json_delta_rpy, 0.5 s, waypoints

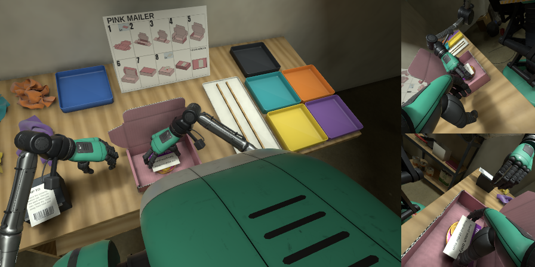R 413 -7 838, -7 0 -100, -9 100 0, 96, tips 15 -10 124, 24 101 125, 6 101 125, -10 43 56, -22 42 51. L 399 195 927, 1 0 -100, -3 100 0, 41, tips 15 -19 124, 21 -75 125, 4 -75 125, -13 -76 122, -27 -78 109. Base. Camera 39 103 1654, 45 -29 -84, -35 -93 13

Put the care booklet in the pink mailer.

{"right": {"position": {"x": 0.1, "y": -0.1, "z": 0.0}, "thumb": {"thumb_x": 0.0, "thumb_y": -2.2, "thumb_z": -0.4}, "index": {"index_x": 0.1, "index_y": 4.3, "index_z": -0.7}, "middle": {"middle_x": 0.0, "middle_y": 5.2, "middle_z": 0.0}, "ring": {"ring_x": 0.3, "ring_y": -0.2, "ring_z": 0.2}, "little": {"little_x": 0.5, "little_y": 0.0, "little_z": 0.4}}, "left": {"position": {"x": 0.0, "y": -0.1, "z": 0.0}, "thumb": {"thumb_x": 0.0, "thumb_y": -0.5, "thumb_z": -0.2}, "index": {"index_x": 0.0, "index_y": -0.7, "index_z": 0.0}, "middle": {"middle_x": 0.0, "middle_y": 0.2, "middle_z": 0.0}, "ring": {"ring_x": 0.0, "ring_y": -0.5, "ring_z": 0.3}, "little": {"little_x": -0.1, "little_y": -0.6, "little_z": -0.1}}}
